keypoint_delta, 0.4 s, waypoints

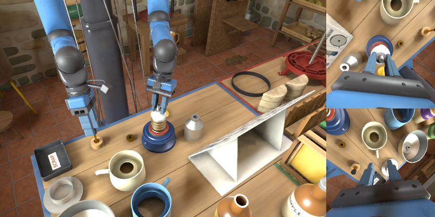R -225 554 487, 15 94 -31, 2 -31 -95, 39. L -12 600 626, -10 97 -23, -92 0 40, 27. Base. Camera 776, 0 69 72, 100 -1 0

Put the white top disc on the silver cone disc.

R500500500 L500506500489501504511500495 B500500500
